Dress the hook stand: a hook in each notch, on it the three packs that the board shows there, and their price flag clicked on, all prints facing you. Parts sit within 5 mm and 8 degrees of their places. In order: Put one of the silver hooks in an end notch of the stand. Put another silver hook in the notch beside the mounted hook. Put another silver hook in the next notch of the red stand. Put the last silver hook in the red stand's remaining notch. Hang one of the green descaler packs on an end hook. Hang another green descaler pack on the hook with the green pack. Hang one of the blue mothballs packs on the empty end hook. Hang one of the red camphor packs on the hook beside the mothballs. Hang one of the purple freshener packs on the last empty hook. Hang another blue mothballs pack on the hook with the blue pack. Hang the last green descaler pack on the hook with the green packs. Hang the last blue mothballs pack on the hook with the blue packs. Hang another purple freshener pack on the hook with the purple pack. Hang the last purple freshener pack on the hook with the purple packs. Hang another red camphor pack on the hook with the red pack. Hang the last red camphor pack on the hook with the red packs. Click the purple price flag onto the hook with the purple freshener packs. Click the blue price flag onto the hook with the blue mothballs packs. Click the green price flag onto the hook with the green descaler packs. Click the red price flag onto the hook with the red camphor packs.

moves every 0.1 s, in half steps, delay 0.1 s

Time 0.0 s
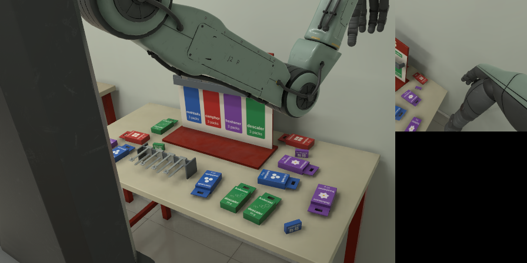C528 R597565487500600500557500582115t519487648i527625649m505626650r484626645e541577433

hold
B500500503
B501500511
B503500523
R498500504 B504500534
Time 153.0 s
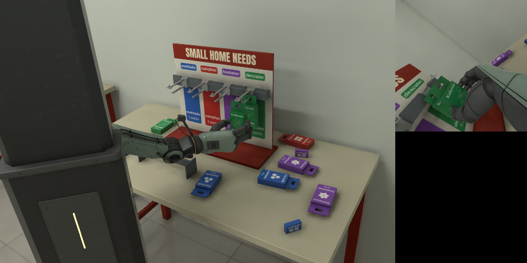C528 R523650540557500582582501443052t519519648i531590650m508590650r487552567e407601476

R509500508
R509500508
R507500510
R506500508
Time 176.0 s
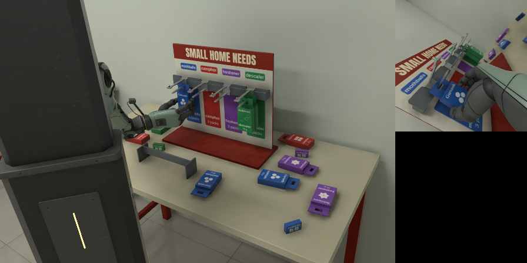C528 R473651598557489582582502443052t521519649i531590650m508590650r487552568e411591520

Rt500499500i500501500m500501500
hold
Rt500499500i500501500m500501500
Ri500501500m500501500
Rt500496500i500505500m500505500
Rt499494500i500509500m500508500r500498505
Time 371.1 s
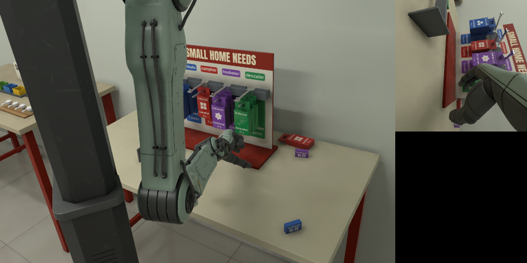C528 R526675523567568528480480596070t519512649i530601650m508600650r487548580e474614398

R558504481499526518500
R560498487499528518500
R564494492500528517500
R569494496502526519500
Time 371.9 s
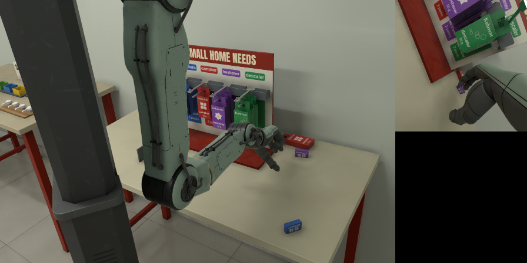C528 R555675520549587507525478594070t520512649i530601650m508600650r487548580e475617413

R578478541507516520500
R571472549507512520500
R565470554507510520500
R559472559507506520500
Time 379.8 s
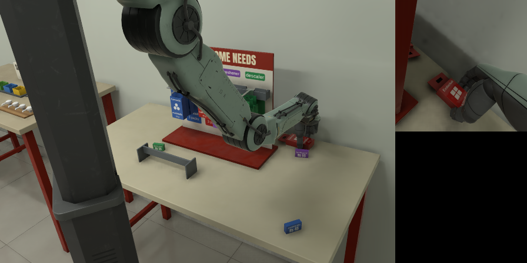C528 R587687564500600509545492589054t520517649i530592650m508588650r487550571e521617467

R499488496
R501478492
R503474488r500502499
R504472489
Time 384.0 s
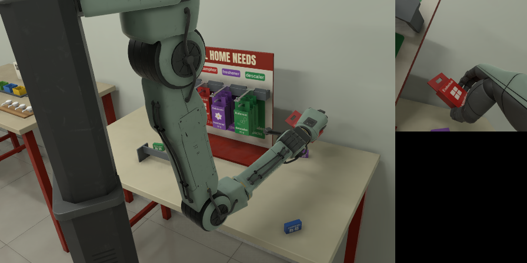C528 R586662541528568568562433542054t519517649i530592650m508588650r487552568e490650431

R487494472528518501500
R488496471528518504500
R483496470530518503500
R477498470530518503500t503517498
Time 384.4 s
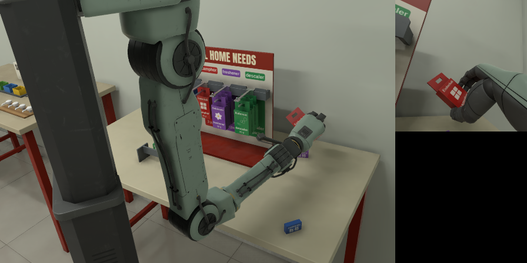C528 R584660535536553577567428518054t519517649i530592650m508588650r487552568e483651425

R477498470530516503500
R478498471530514503500
R474500469528514501500
R469500468527514502500
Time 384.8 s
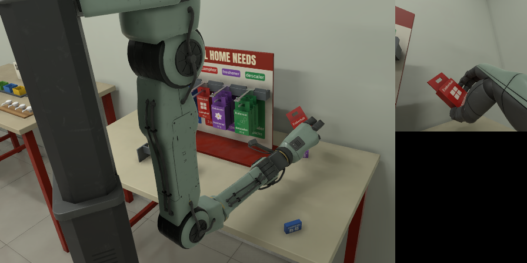C528 R580658528546535582569428492054t521517649i530592650m508588650r487552568e477651419

R459498468525512504500
R451494471525510504500
R439494475525508504500
R427494479524504505500
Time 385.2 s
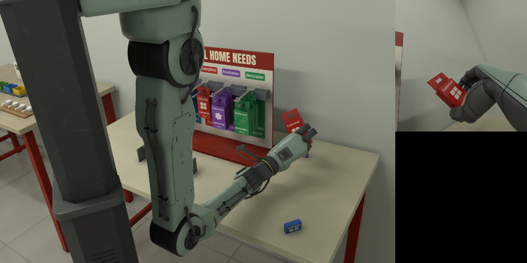C528 R571657521553520582569433471054t521517649i530592650m508588650r487552568e473650412

R422494483522502506500t500517498
R420496487522500506500
R419496495520496507500
R419496505519494508500
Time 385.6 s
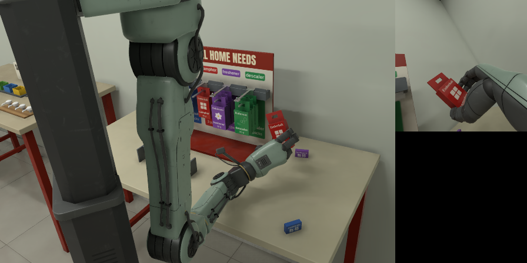C528 R554656517555507583570443458054t520517649i530592650m508588650r487552568e473649403

R420496510516492508500
R418496514514490509500
R419496518513488508500
R419496525513488508500
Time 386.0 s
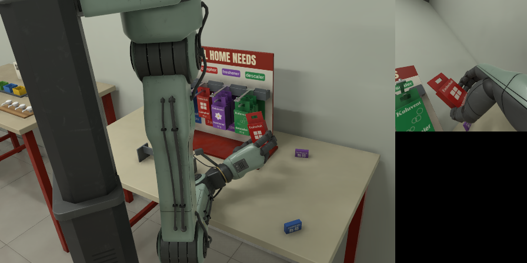C528 R536655518552500586576454454054t519517649i530592650m508588650r487552568e479649400

R420496533512488509500
R420498540510488510500
R423496540510492510500
R424496542508494511500
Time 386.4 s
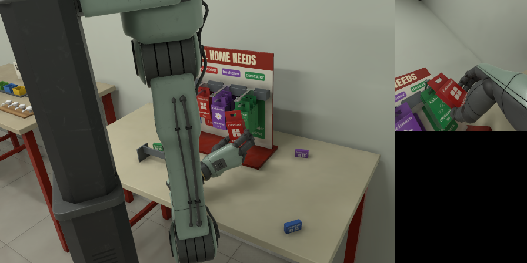C528 R518654524546495589582463456054t519517649i530592650m508588650r487552568e484650405

R425496543508496514500
R426498548508500514500
R425498553507504512500
R425496556505506514500
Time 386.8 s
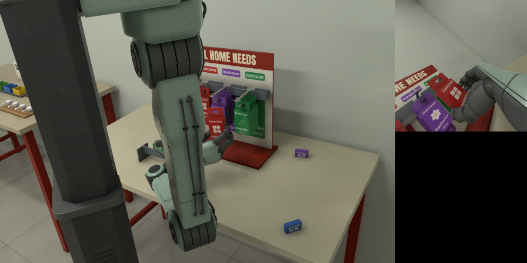C528 R502654532546493589585475454054t519517649i530592650m508588650r487552568e483651418

R427494559504510515500
R431494564500512513500
R433496565496512511500
R439498563494514509500
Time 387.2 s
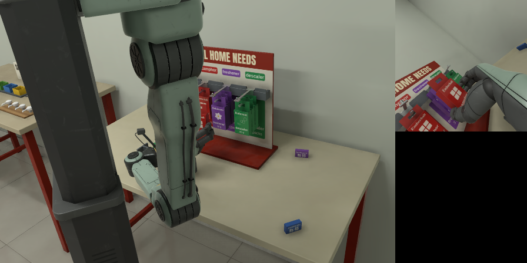C528 R487653545554496584583485446054t519517649i530592650m508588650r487552568e472650439

R450496560493514508500
R460496557492512506500
R485498546492506503500
R506498535496502501500
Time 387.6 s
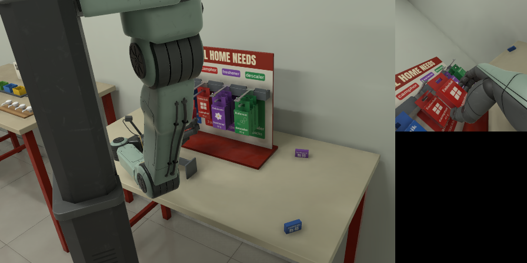C528 R476653558563502578577486438054t519517649i530592650m508588650r487552568e459642460

R510500517t502517498
R504500505
hold
R500498500
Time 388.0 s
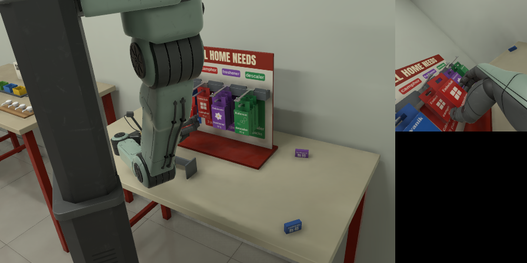C528 R477653562564504577576485437054t520517649i530592650m508588650r487552568e458639464

hold
hold
hold
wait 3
R502500503
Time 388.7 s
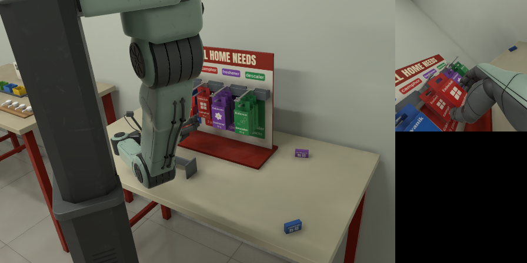C528 R477653562564504577577485437054t520517649i530592650m508588650r487552568e458640464

R505500506
R506500508
R506498508501500502500
R506498508
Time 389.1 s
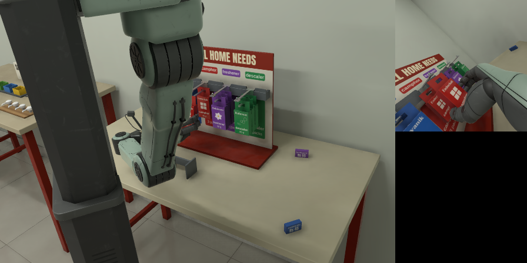C528 R478653564564504577576485437054t520517649i530592650m508588650r487552568e458639465

R507500510
R507500510
R506500508
R506500508
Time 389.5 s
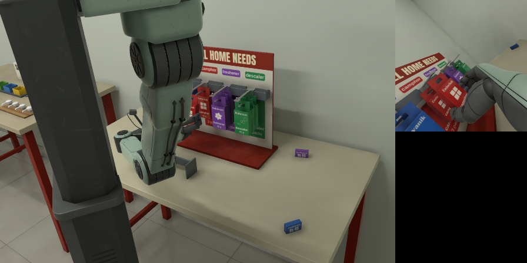C528 R479653566564504577577486437054t520517649i530592650m508588650r487552568e458638467

R504498509
R504498509
R504500509
R504500509
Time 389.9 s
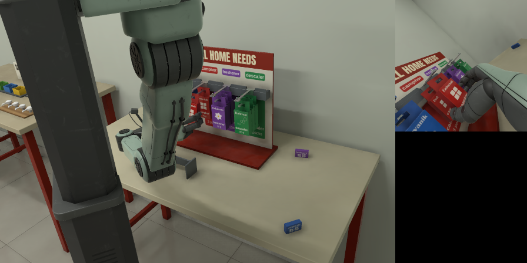C528 R481653568564504577577486437054t520517649i530592650m508588650r487552568e458638468

R506498508
R506498508
R506500508
R506500508
